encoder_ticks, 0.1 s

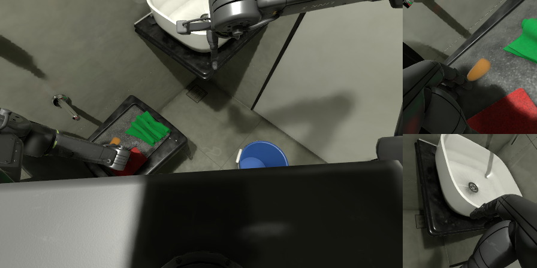R joints 106 33 -102 124 -118 81 -85, 470 -54 944, 0 0 -100, 100 0 0, 81, tips 13 -10 103, 18 89 104, 3 89 105, -11 90 102, -24 88 86. L joints 59 42 -139 92 14 -62 161, 340 333 511, -2 -4 -100, -62 -78 4, 68, tips 13 1 105, 18 -80 105, 3 -80 105, -10 -80 102, -23 -80 89. Torso joints 637. Camera 110 -3 1281, 37 -2 -93, -6 -100 0
3260,2424,883,3454,708,2967,1077,81,13,-10,103,18,89,104,3,89,105,-11,90,102,-24,88,86,2716,2528,471,3097,2211,1338,3879,68,13,1,105,18,-80,105,3,-80,105,-10,-80,102,-23,-80,89,637

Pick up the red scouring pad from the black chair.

3260,2424,883,3454,708,2967,1077,81,13,-10,103,18,89,104,3,89,105,-11,90,102,-24,88,86,2672,2501,483,3031,2203,1365,3892,68,13,1,104,18,-80,105,3,-80,105,-10,-81,102,-24,-81,89,637
